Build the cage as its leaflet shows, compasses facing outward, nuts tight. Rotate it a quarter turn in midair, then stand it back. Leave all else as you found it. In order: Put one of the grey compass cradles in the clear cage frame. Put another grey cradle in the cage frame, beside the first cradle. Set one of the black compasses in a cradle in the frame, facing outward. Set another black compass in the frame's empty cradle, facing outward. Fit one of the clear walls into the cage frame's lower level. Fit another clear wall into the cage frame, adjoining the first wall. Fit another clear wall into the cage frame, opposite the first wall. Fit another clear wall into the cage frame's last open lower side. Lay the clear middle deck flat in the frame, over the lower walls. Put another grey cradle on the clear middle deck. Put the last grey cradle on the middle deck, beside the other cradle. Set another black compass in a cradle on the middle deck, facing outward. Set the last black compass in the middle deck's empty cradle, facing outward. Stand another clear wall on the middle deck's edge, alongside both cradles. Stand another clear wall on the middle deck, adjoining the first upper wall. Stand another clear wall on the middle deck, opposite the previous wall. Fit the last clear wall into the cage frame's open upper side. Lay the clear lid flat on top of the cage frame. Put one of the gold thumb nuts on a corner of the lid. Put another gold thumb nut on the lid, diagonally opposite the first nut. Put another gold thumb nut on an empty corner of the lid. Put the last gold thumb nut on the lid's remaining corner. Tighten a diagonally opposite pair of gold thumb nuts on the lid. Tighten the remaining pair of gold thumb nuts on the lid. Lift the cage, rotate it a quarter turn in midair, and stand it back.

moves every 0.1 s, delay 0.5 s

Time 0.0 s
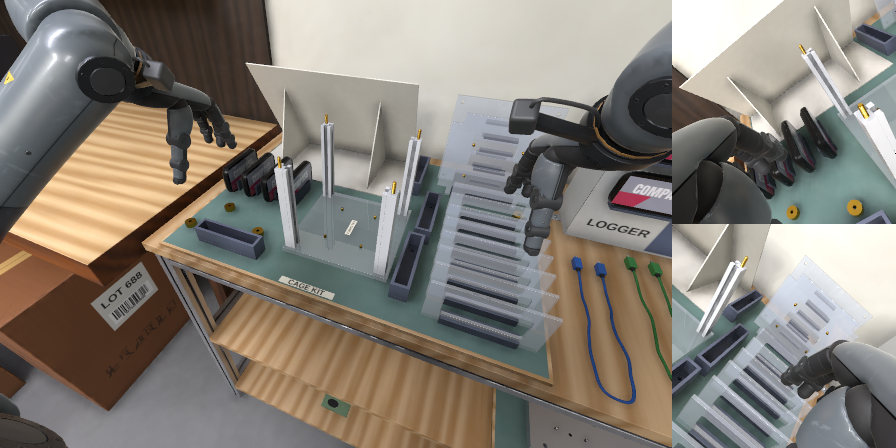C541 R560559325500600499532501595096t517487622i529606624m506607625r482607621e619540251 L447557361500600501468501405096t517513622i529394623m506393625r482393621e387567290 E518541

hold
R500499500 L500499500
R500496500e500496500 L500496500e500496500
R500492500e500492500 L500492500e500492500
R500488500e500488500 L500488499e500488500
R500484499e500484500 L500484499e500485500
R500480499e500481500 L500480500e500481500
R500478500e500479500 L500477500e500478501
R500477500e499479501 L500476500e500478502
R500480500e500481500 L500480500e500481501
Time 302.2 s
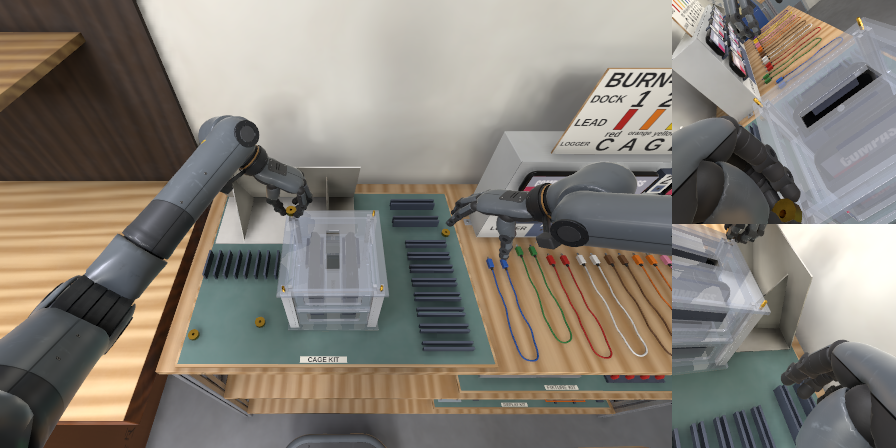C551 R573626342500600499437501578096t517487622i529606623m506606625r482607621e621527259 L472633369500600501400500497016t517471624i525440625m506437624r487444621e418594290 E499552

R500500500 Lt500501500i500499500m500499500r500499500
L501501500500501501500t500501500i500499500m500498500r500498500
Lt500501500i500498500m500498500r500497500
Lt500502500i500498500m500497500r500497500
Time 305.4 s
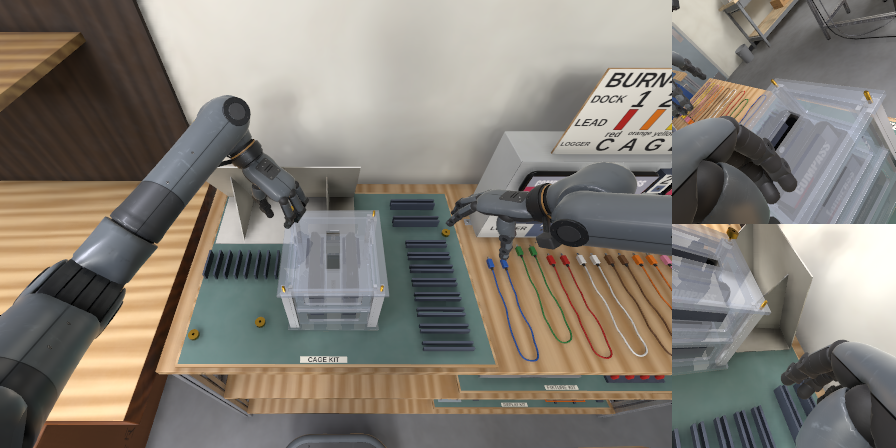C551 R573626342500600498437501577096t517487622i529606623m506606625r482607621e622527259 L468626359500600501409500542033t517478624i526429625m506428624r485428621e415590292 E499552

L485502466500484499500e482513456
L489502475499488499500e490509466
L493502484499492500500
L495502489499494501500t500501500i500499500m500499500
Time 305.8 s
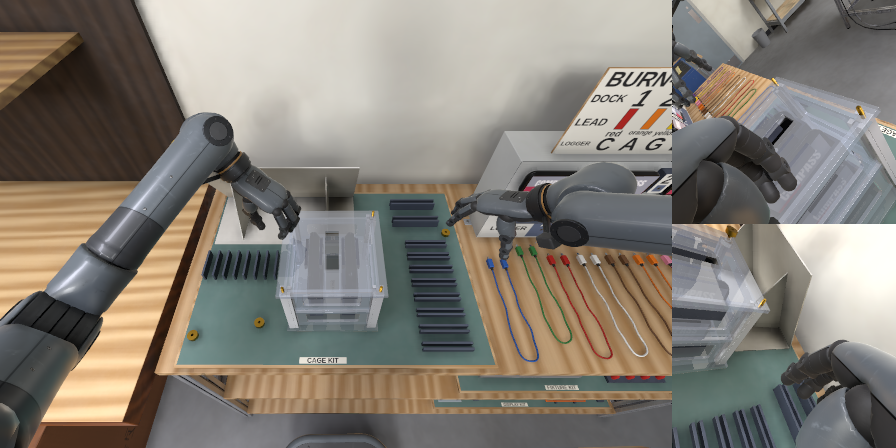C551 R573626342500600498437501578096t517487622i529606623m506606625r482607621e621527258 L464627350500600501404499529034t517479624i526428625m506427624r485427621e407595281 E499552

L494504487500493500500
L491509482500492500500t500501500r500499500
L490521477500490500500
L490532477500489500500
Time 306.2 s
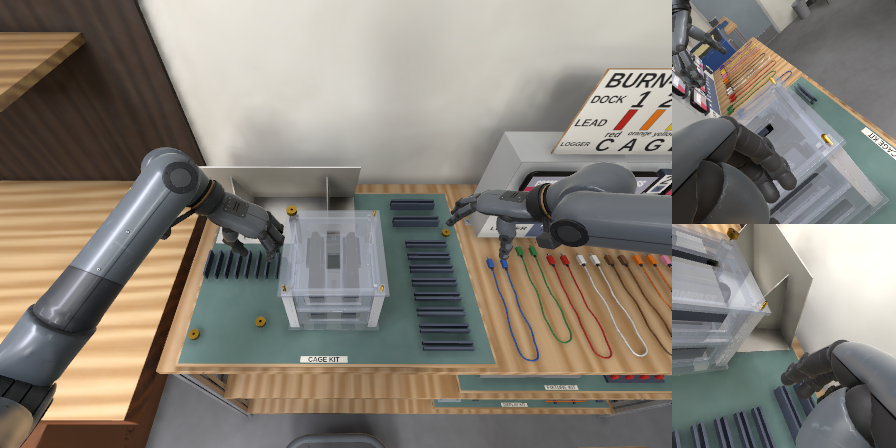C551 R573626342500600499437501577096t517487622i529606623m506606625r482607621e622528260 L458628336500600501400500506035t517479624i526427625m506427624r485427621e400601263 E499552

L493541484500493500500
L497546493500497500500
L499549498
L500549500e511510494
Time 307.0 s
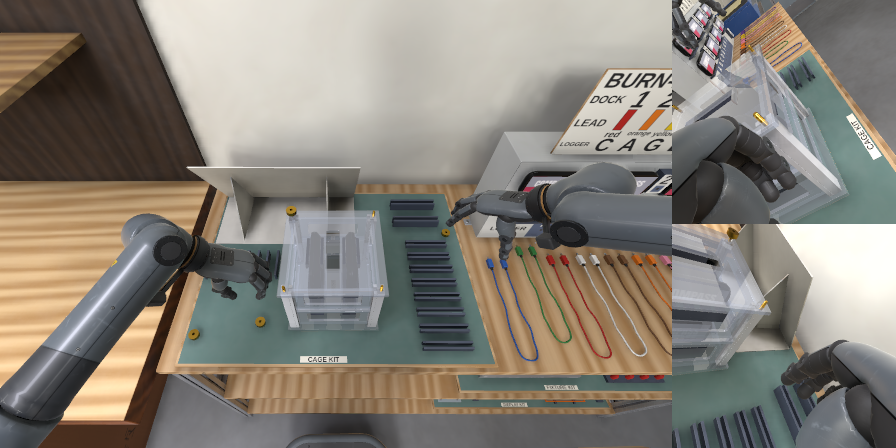C551 R573626342500600499437501578096t517487622i529606623m506606625r482607621e621528260 L451647323500600500401500484037t517480624i526426625m506426624r485426621e397605240 E499552

L501512500
hold
L500500500
hold
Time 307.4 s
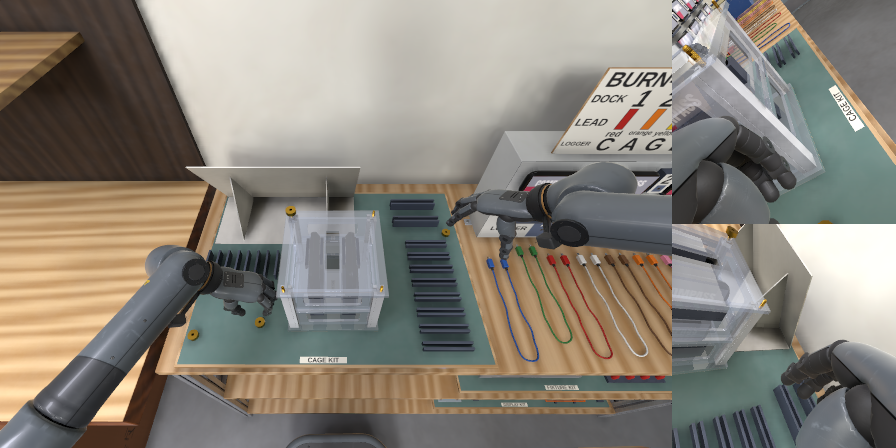C551 R573626342500600498437501578096t517487622i529606623m506606625r482607621e621527259 L451668323500600500401500484037t517480624i526426625m506426624r485426621e401608239 E499552

hold
hold
hold
hold
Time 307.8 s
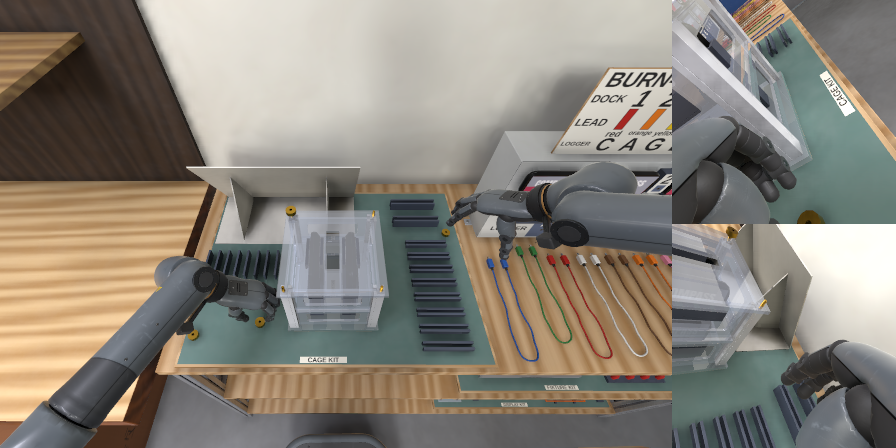C551 R573626342500600498437501578096t517487622i529606623m506606625r482607621e621527259 L451674323499600500401500484037t517480624i526426625m506426624r485426621e403609239 E499552

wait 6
L500510499
L500519499
L500522499
L500519500
L500511500
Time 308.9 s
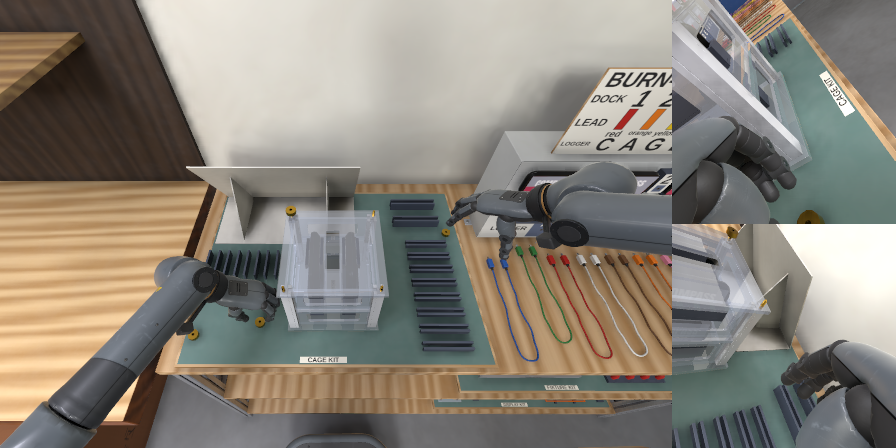C551 R573626342500600498437501578096t517487622i529606623m506606625r482607621e621527259 L451674323499600500401499484037t517480624i526426625m506426624r485426621e403609239 E499552

hold
hold
Lt500497500i500504500m500502500r500502500
Lt500495500i499506500m500505500r500504500
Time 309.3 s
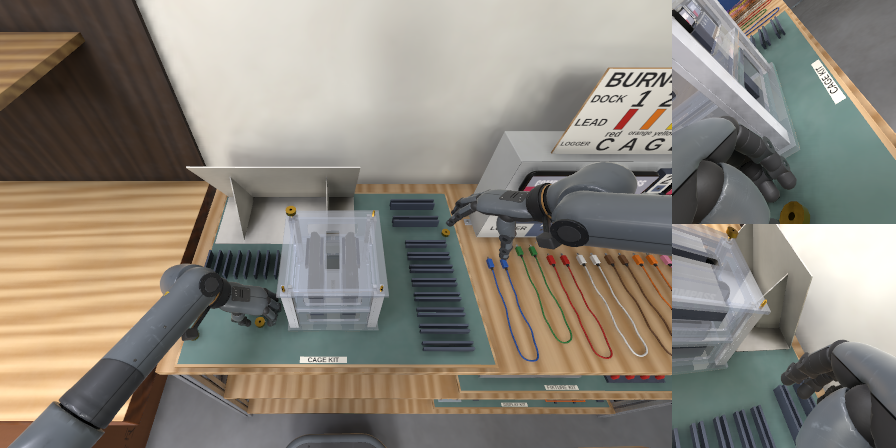C551 R573626342500600498437501578096t517487622i529606623m506606625r482607621e621527259 L451682322499600500401499484037t517480624i526426625m506426624r485426621e404610240 E499552

Lt500495500r500504500
Lt500496500i499506500m500505500r500504500
Lt500496500i499506500m500505500r500504500
Lt500496500i499507499m500505500r500504500
Lt500496500i499507499m500505500r500504500
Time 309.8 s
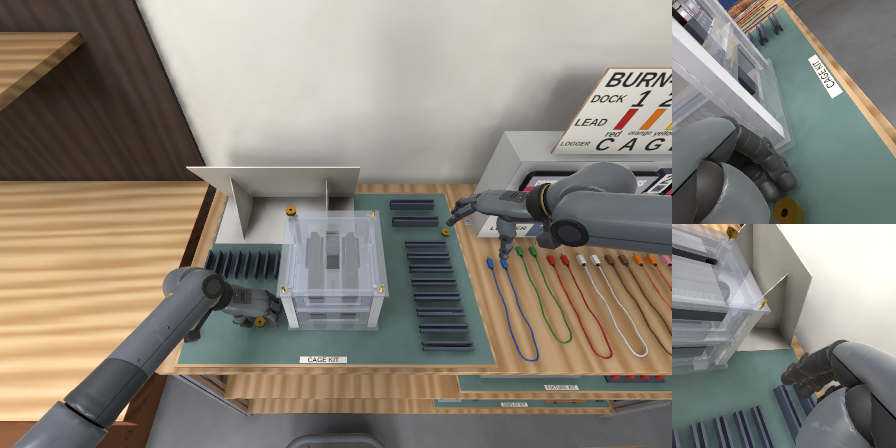C551 R573626342500600498437501578096t517487622i529606623m506606625r482607621e621527259 L451684322500600500401500483034t517479624i526428625m506428624r485427621e405611240 E499552

Lt500496500i499506500m500505500r500504500
Lt500498500i500501500m500500499r501506500
Lt501493498i500503498m500500499r501507500
Lt501488497i500505498m500502499
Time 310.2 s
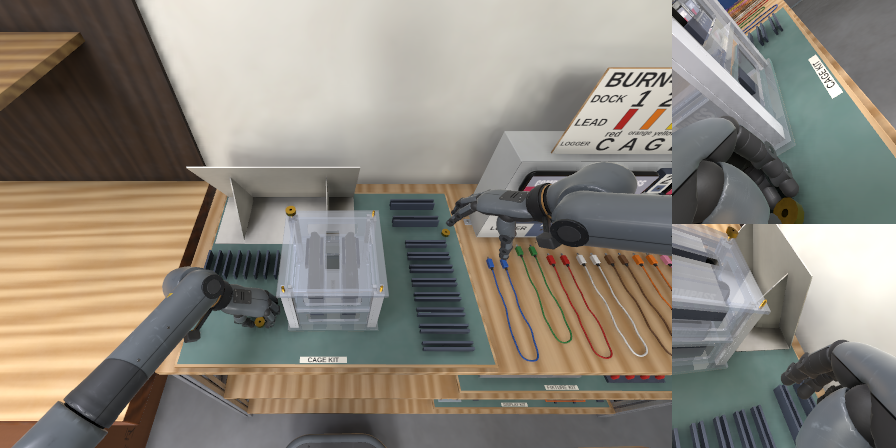C551 R573626342500600498437501578096t517487622i529606623m506606625r482607621e621527259 L451684322499600500401500483022t517473624i525435625m506434624r486432621e405611240 E499552

Lt501487496i499507498m500503499
Lt501488497i499508498m500505499r500502500
hold
hold
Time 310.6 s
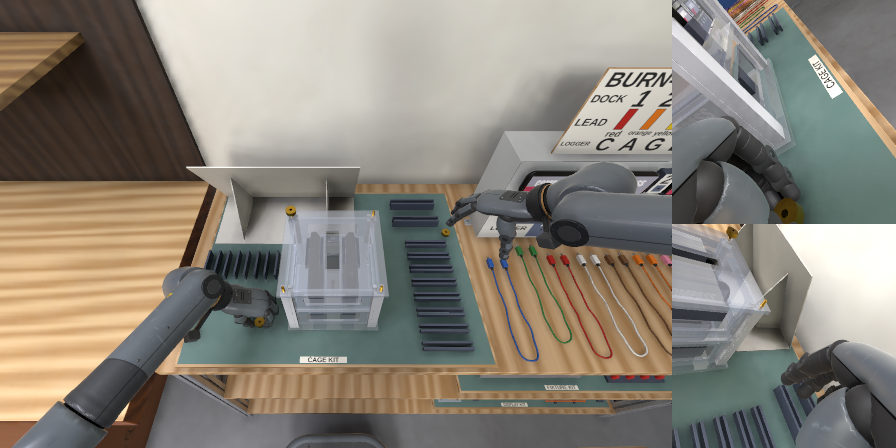C551 R573626342500600498437501578096t517487622i529606623m506606625r482607621e621527259 L451684322499600500401499483018t517472624i525438625m506437624r486438621e405611240 E499552

Lm500505498
hold
hold
hold
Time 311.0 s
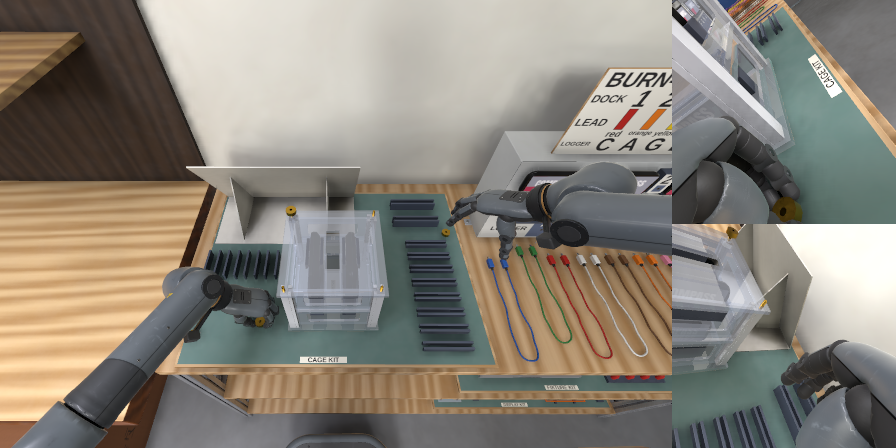C551 R573626342500600498437501578096t517487622i529606623m506606625r482607621e621527259 L451684322499600500401499483016t516470623i525438625m506436625r487443621e405611240 E499552

hold
hold
hold
hold
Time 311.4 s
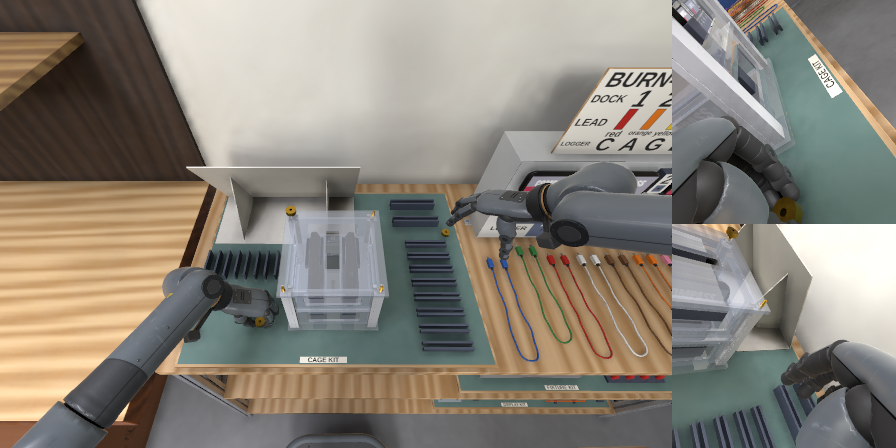C551 R573626342500600498437501578096t517487622i529606623m506606625r482607621e621527259 L451684322499600500401499483016t516470623i525439625m506437625r487443621e405611240 E499552

hold
Lt503488497
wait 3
L500498500
L500489500
L500478500
L500465500
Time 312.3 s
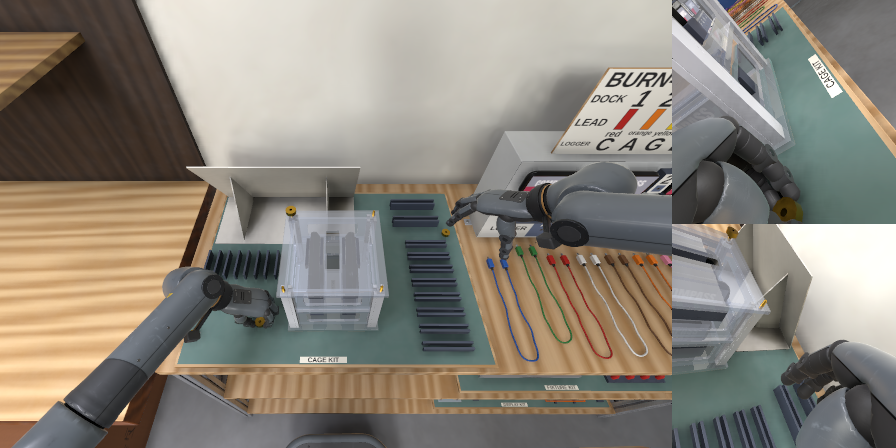C551 R573626342500600498437501578096t517487622i529606623m506606625r482607621e621527259 L451684322499600500401499483016t517470623i525439625m506437624r487443621e405611240 E499552

L500455500e491494495
L500450500
L500449500
L500448500
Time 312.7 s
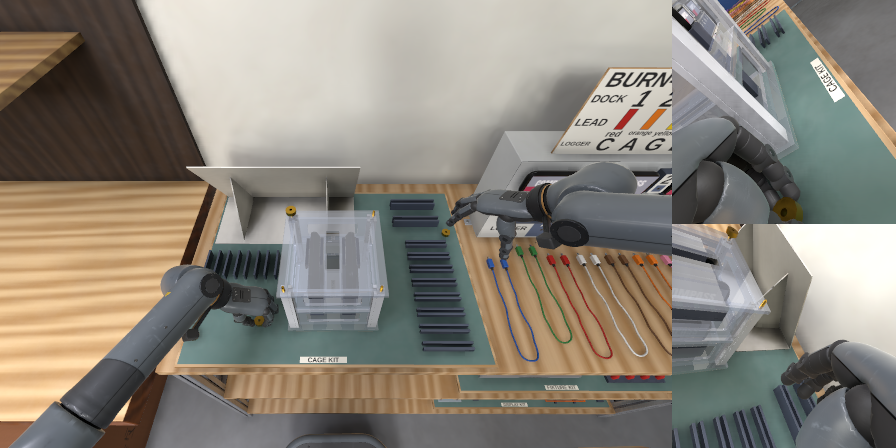C551 R573626342500600498437501578096t517487622i529606623m506606625r482607621e621527259 L451680322499600500401499484016t517470623i525439625m506437624r487443621e404610239 E499552

L500448500
L502448501
L505449501499502500500
L517455500499507500500t501488497e499497522
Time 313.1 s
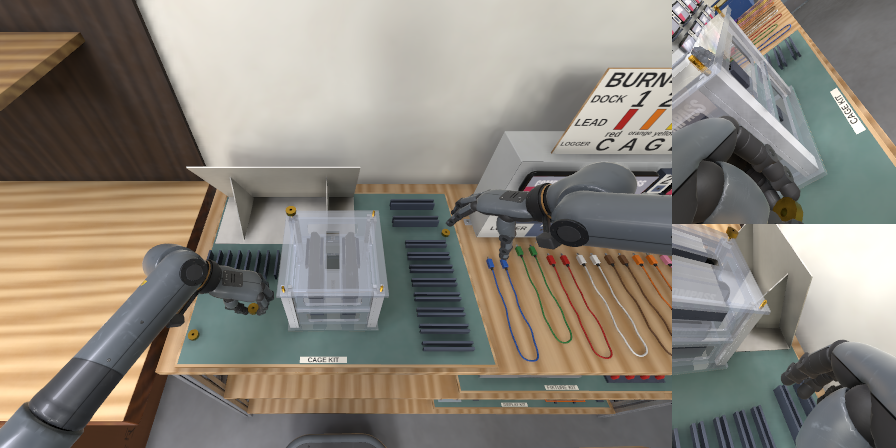C551 R573626342500600498437501577096t517487622i529606623m506606625r482607621e621527259 L451661322499600501401499483016t517470623i525439625m506437624r487443621e400608238 E499552

L528463500500511500500
L533476500500512500500
L531489500499512499500
L524497500499510499500
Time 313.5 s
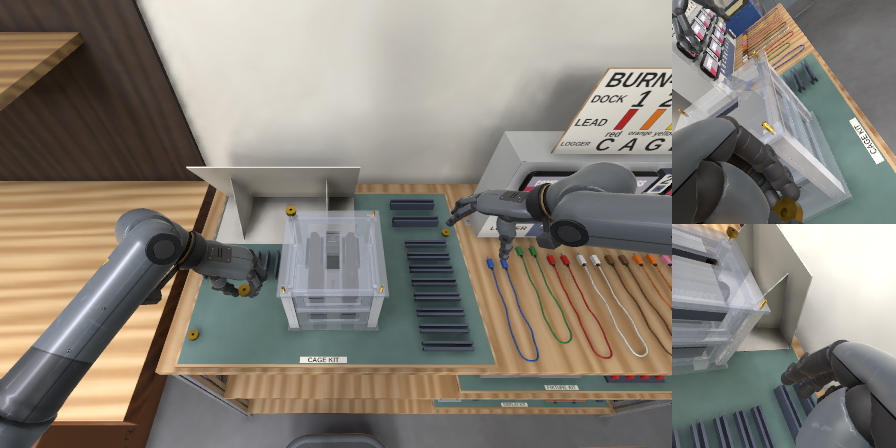C551 R573626342500600498437501577096t517487622i529606623m506606625r482607621e621527259 L452638322499600501401499484016t517470623i525439625m506437624r487443621e395604240 E499552

L517500499500507500500
L516501499500506500500
L519501499500508499500
L530502499500512499500
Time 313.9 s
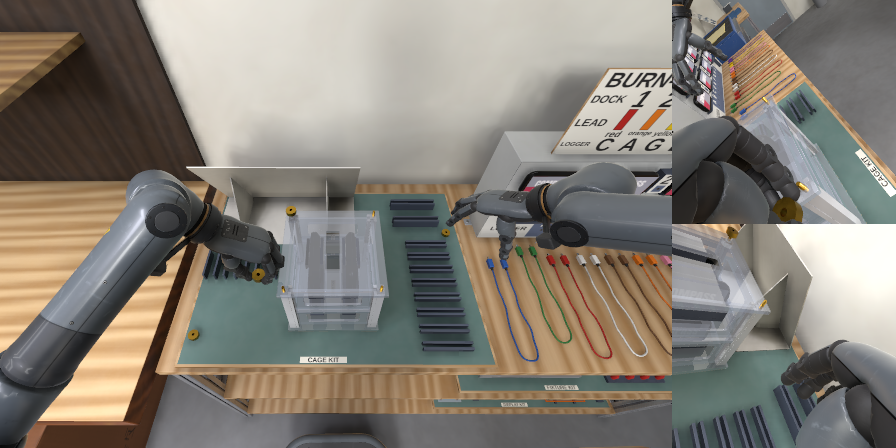C551 R573626342500600498437501578096t517487622i529606623m506606625r482607621e621527259 L463624322499600501400499499016t517470623i525439625m506437624r487443621e396603251 E499552

L540503500500515500500
L548504500500518500500
L551504499500520500500e535501535
L552503499501521499500
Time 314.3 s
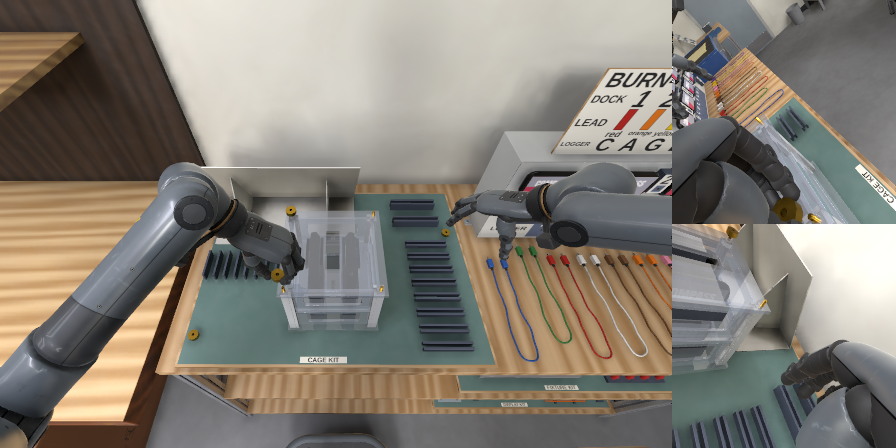C551 R573626342500600498437501578096t517487622i529606623m506606625r482607621e621527259 L472624322500600500401500511016t517470623i525439625m506437624r487443621e400603259 E499552

L552503499501520499500
L549503498500519499500
L545503498500518499500
L534502499500513500500
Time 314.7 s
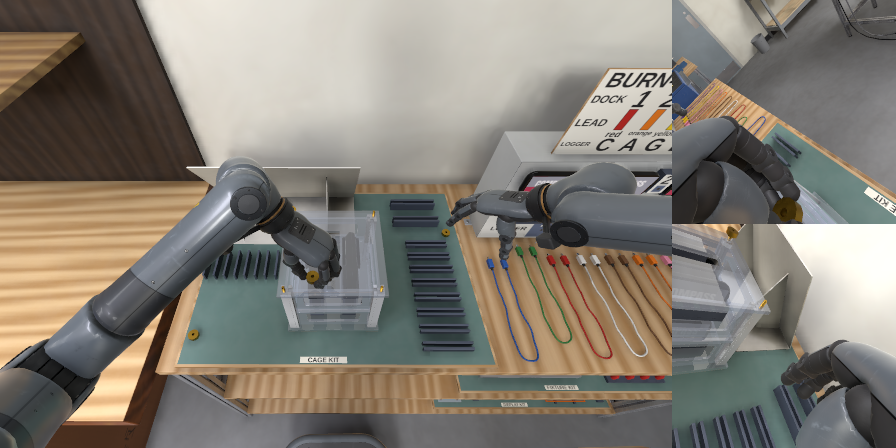C551 R573626342500600498437501578096t517487622i529606623m506606625r482607621e621527259 L490626322500600499406500535016t517470623i525439625m506437624r487443621e408603271 E499552

L524501499501509500500
L512500499501505499500
hold
L499500500
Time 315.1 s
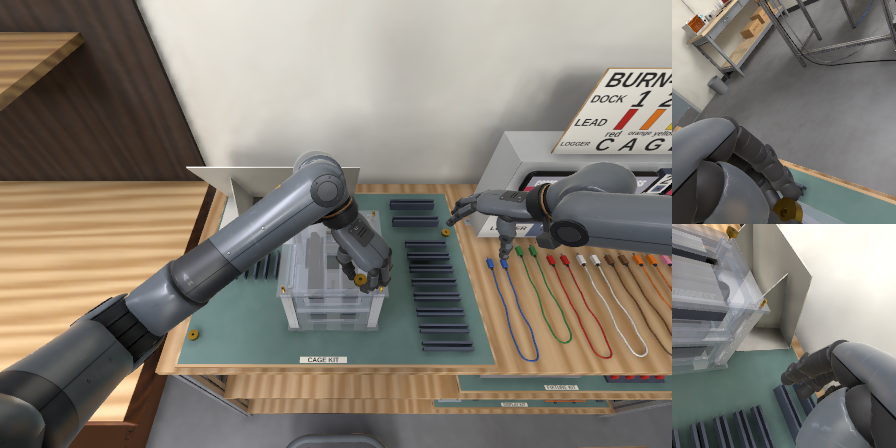C551 R573626342500600498437501578096t517487622i529606623m506606625r482607621e621527259 L512628321500600499421501562016t517470623i525439625m506437624r487443621e426601285 E499552

hold
hold
hold
hold
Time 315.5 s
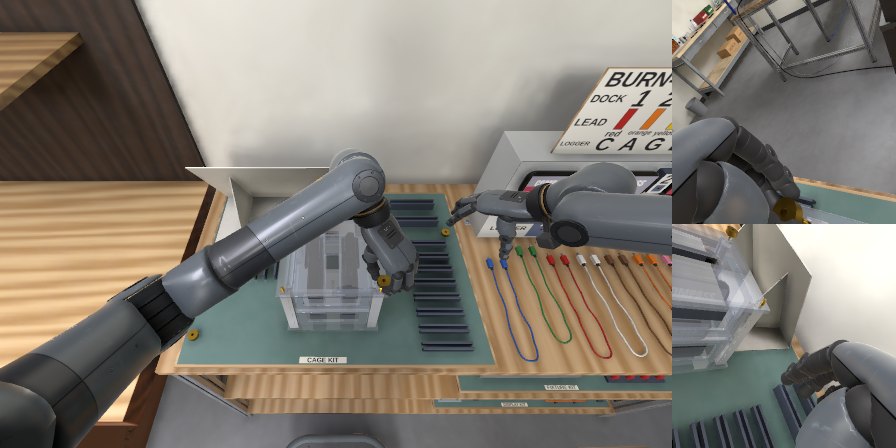C551 R573626342500600498437501578096t517487622i529606623m506606625r482607621e621527259 L521628321500600500429500571016t517470623i525439625m506437624r487443621e436598291 E499552

hold
hold
hold
hold
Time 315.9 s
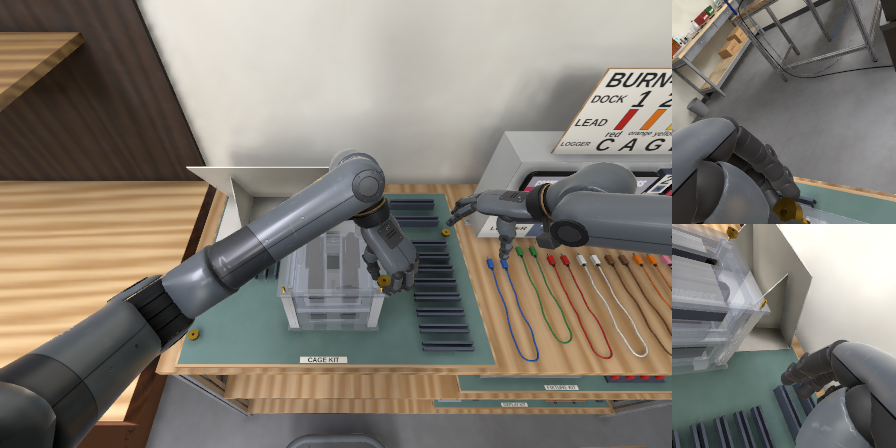C551 R573626342500600498437501578096t517487622i529606623m506606625r482607621e621527259 L521628321501600500429500570016t517470623i525439625m506437624r487443621e436598291 E499552

L500503500
L499507499499500501500
L499508499
L500507500
L500504500
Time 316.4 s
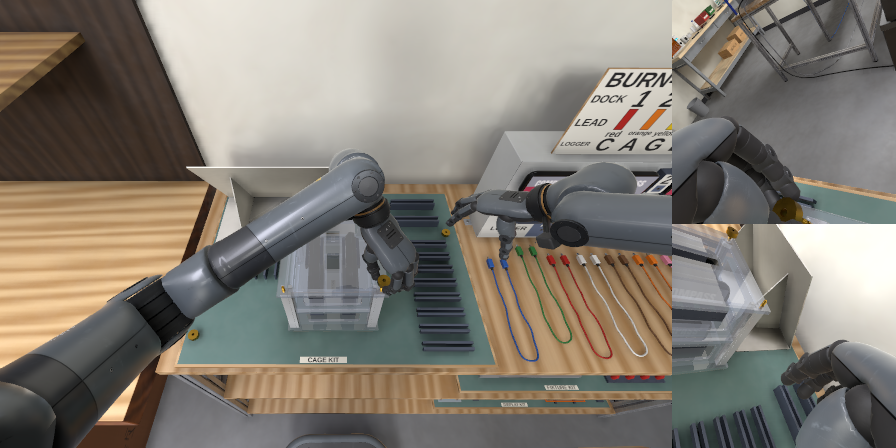C551 R573626342500600498437501578096t517487622i529606623m506606625r482607621e621527259 L521628321501600500429500570016t517470623i525439625m506437624r487443621e436598291 E499552

hold
hold
hold
hold
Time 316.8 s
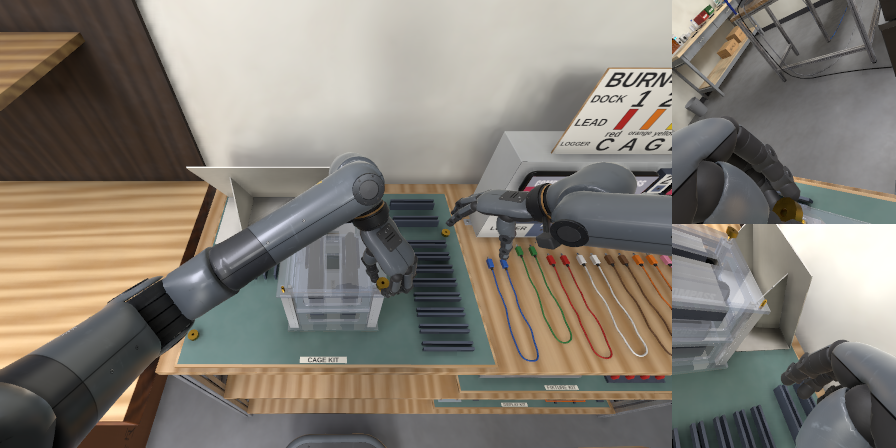C551 R573626342500600498437501578096t517487622i529606623m506606625r482607621e621527259 L521631321500600499429500570016t517470623i525439625m506437624r487443621e436599291 E499552

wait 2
L500502500
L500504500500502500500
L500503500500510499500
L500500500500518499500
L500501500500522500500e510483517
L500501500500522501500t501491498i500506498m500503499
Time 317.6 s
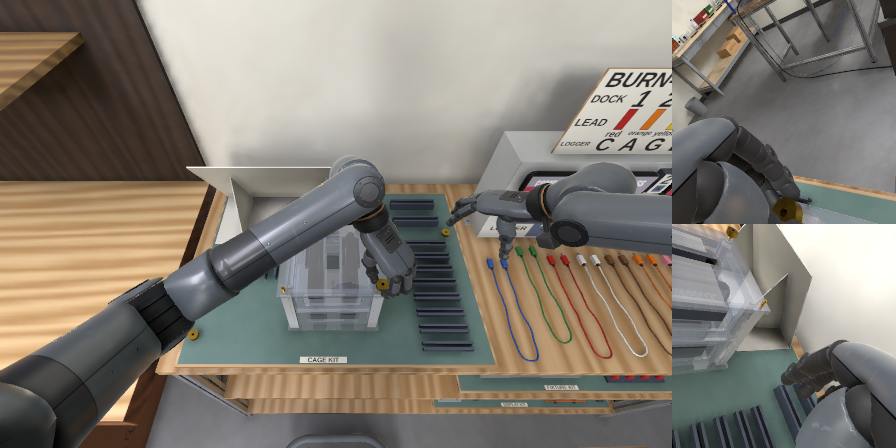C551 R573626342500600498437501578096t517487622i529606623m506606625r482607621e621527259 L521632321500600499429500570016t517470623i525439625m506437624r487443621e436599291 E499552

L500500500500514500500t500497500i500502500m500501500e506488510
L500500500500504500500t500501500i500499500m500499500r500499500
Lt500501500i500499500m500498500r500498500
Lt500501500i500498500m500498500r500497500
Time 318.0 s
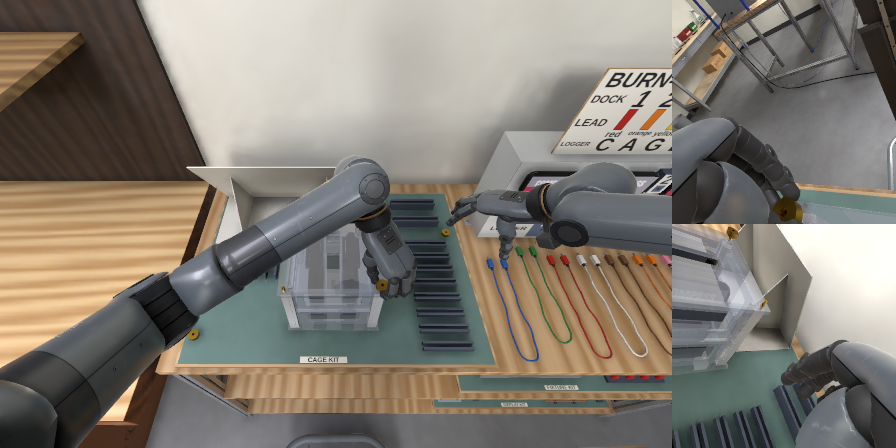C551 R573626342500600498437501578096t517487622i529606623m506606625r482607621e621527259 L521633321501600499440501580016t517470624i525439625m506437624r487443621e439597293 E499552

Lt500502500i500497500m500497500r500497500
Lt500505500i501493500m500494500r499493500
Lt500505500i501493500r499490500
Lr499490500
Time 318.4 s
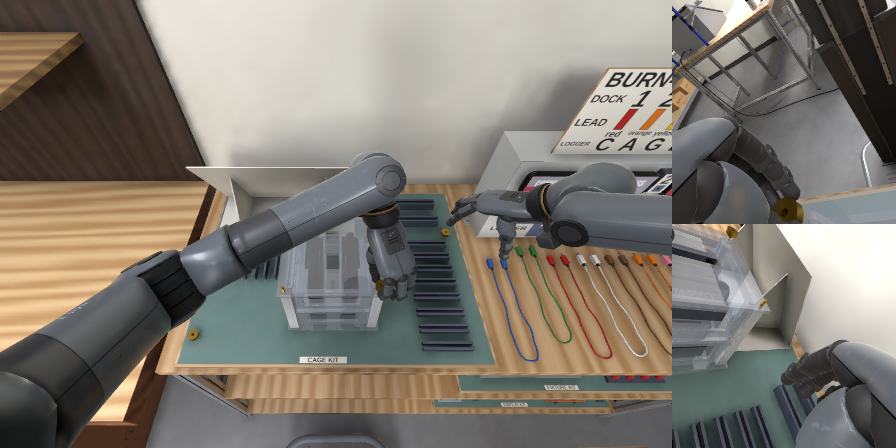C551 R573626342500600498437501578096t517487622i529606623m506606625r482607621e621527259 L521633321500600499458501591018t517472624i525438625m506437625r487443621e441592297 E499552

hold
hold
hold
hold
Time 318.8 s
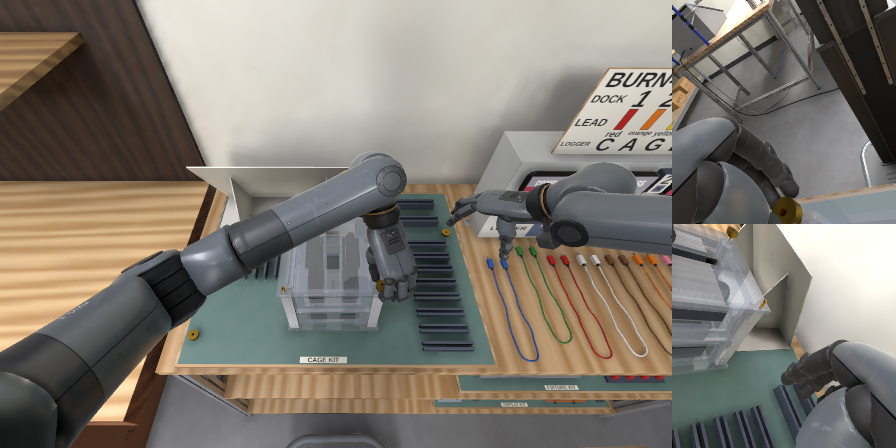C551 R573626342500600498437501578096t517487622i529606623m506606625r482607621e621527259 L521633321500600499457501590025t517475624i525434625m506432624r486439621e441592297 E499552

hold
hold
hold
hold
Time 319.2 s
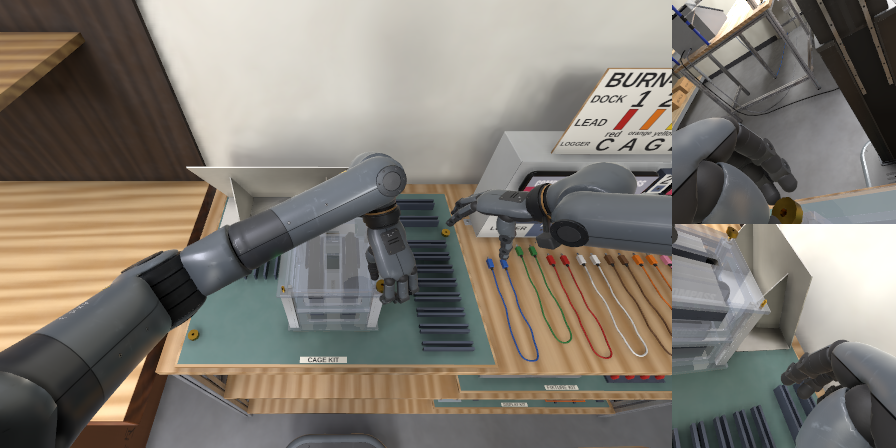C551 R573626342500600498437501578096t517487622i529606623m506606625r482607621e621527259 L521633321500600499457501590032t517478624i526429625m506429624r485429621e441592297 E499552

hold
L498490500500499500500
L494481499500497500500
L479483498500491500500
L463490498500484500500m500499500
L452496497500480500500
L448499496500478500500i500499500r500499500
L448501496500477500500
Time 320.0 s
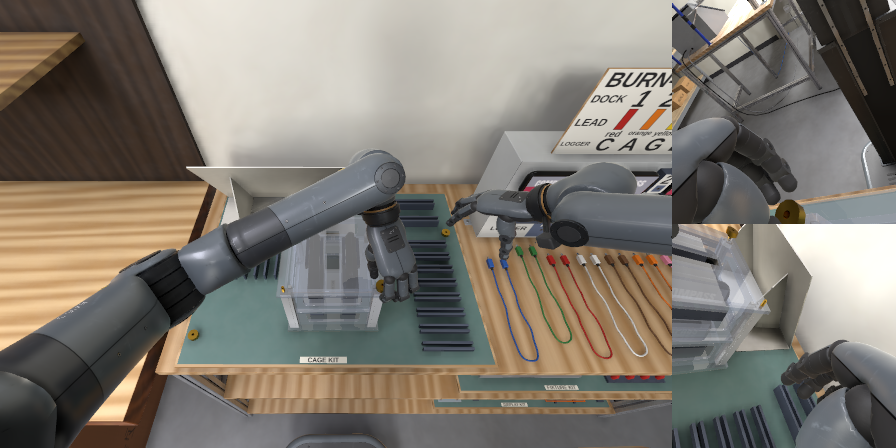C551 R573626342500600498437501578096t517487622i529606623m506606625r482607621e621527259 L520630321500600499456501590032t517478624i526429625m506429624r485429621e440591297 E499552

L449502497499478500500t500501500m500499500
L449503497499478500500
L449502497500477501500
L449502497500477501500
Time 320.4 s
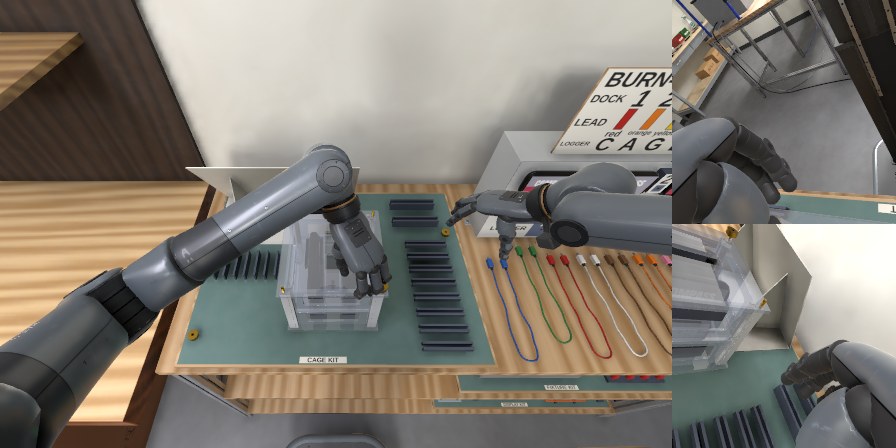C551 R573626342500600498437501577096t517487622i529606623m506606625r482607621e621527259 L504626320500600500436500576033t517478624i526429625m506428625r485429621e425595292 E499552

L448502497499478500500i500499500r500499500
L448502496499478500500e474493452
L449503496500477501500t500501500m500499500
L449503497500477501500
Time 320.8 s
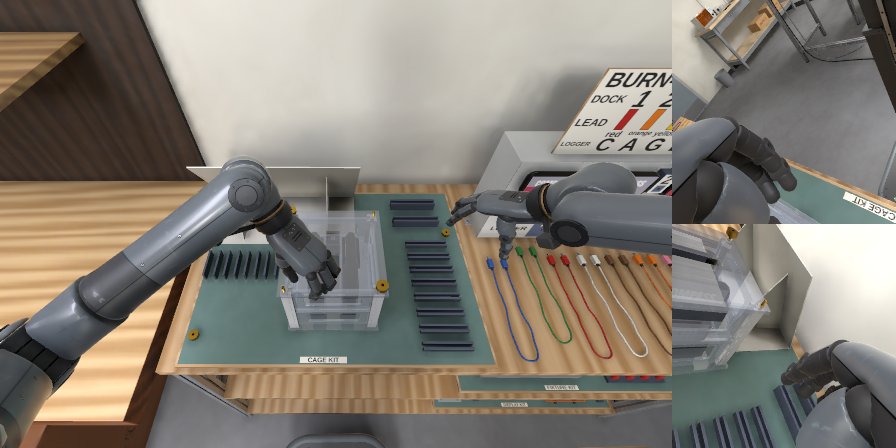C551 R573626342500600498437501578096t517487622i529606623m506606625r482607621e621527259 L481627319500600500413500550034t517479624i526428625m506428625r485428621e403597275 E499552

L449502497500478500500
L448502497500477500500
L449503497500477501500t500501500i500499500r500499500e497493459
L450506497500478501500e502497463
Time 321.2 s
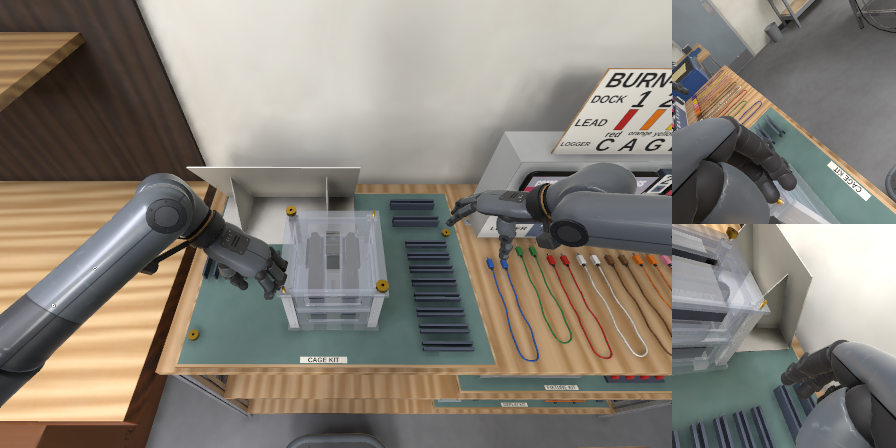C551 R573626342500600498437501577096t517487622i529606623m506606625r482607621e622528259 L459628317500600500402500518035t517479624i526427625m506427625r485427621e389594255 E499552

L453512497500480501500
L460523498500483501500
L469534499500486501500
L481542499500491500500
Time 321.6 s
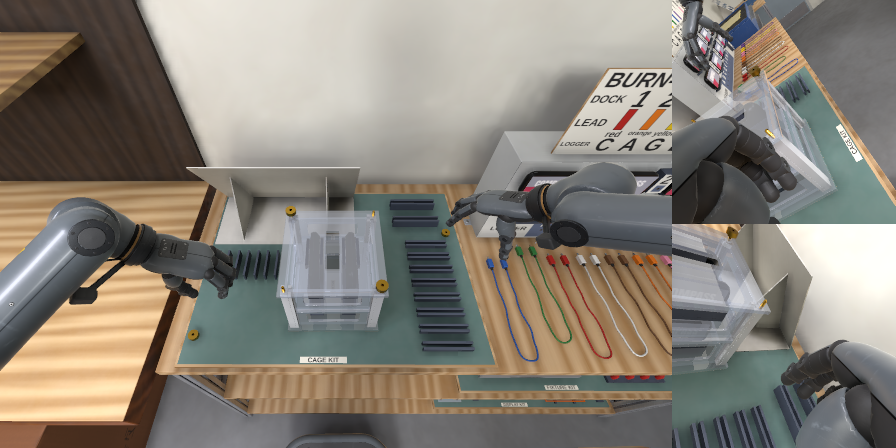C551 R573626342500600498437501577096t517487622i529606623m506606625r482607621e621527259 L436628316500600501401500483036t517479624i526427625m506427625r485427621e382589234 E499552

L492545499
L498548500500499501500
L500547501
L501545500
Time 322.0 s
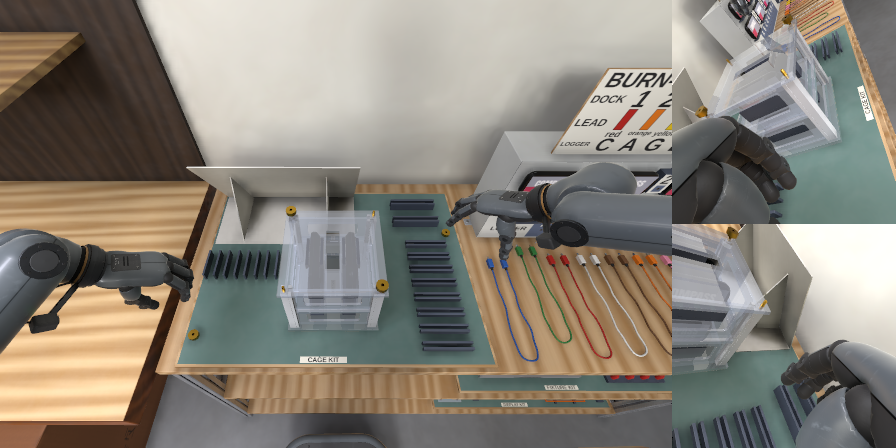C551 R573626342500600498437501578096t517487622i529606623m506606625r482607621e621527259 L417636315500600501410500456037t517480624i526426625m506427625r485426621e384589220 E499552

L501541500
L500533500
L500524499
L500512499
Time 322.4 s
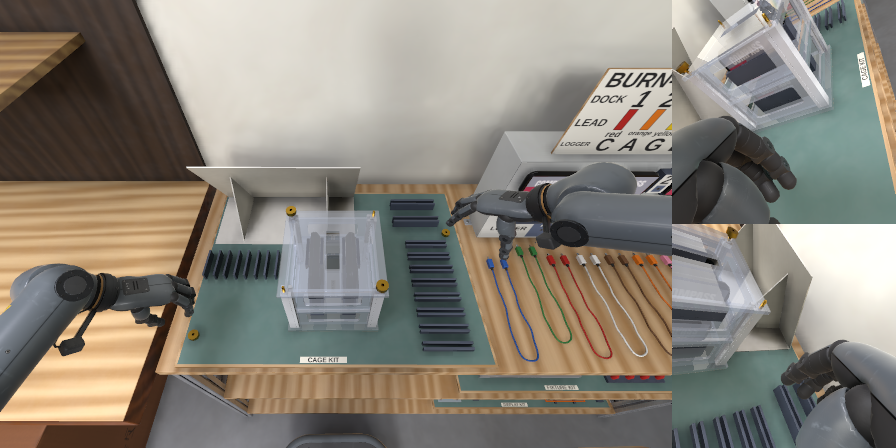C551 R573626342500600498437501578096t517487622i529606623m506606625r482607621e621527259 L413656315500600500413500450037t517480624i526426625m506427625r485426621e388593218 E499552

hold
hold
hold
hold
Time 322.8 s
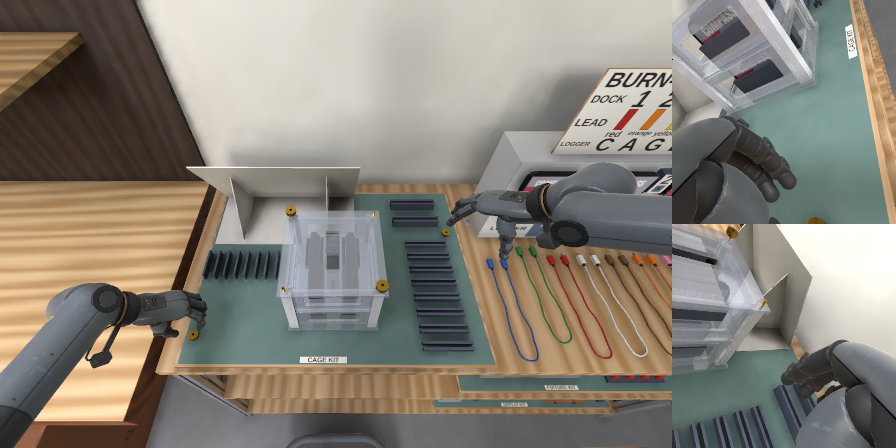C551 R573626342500600498437501578096t517487622i529606623m506606625r482607621e621527259 L412672315499600500413499450037t517480624i526426625m506427625r485426621e392598221 E499552

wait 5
L500510500
L499519500500501500500
L498521500
L499518500
L500511500
